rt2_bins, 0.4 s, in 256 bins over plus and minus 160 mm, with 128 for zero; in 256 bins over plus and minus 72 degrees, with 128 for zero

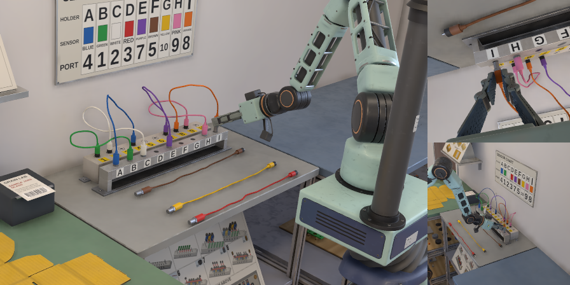R 617 -183 105, 86 0 -51, 0 100 0, 15. Base. Camera -614 1305 855, 59 -70 -39, -74 -67 9

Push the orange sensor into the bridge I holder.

0 128 128 118 128 128 128 255 128 128 128
